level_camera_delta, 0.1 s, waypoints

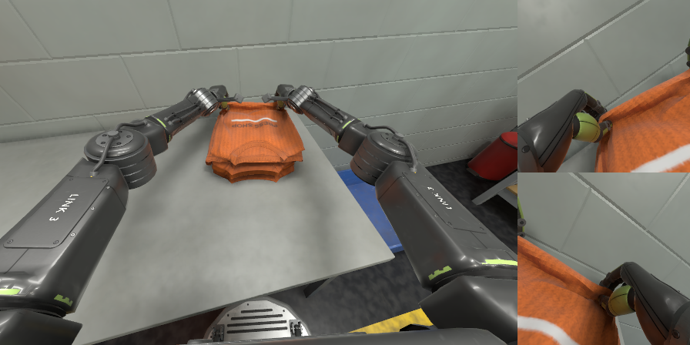R 78 390 717, -16 87 47, -4 -48 87, 1, tips 13 43 122, 23 58 126, 3 59 126, -13 52 122, -28 52 109. L -131 390 711, 11 86 49, 5 49 -87, 0, tips 20 -43 123, 21 -59 127, 4 -52 125, -13 -48 121, -27 -50 109. Base. Head -3 48. Camera 1283, 0 75 67, 100 0 0

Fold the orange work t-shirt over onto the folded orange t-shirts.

R500501500500500500499t507531482i497477490m501487494r500499500l500500500 L499499499498500500500t500468482i498525489m501509495r500498500l499499500 B499500500 E499500
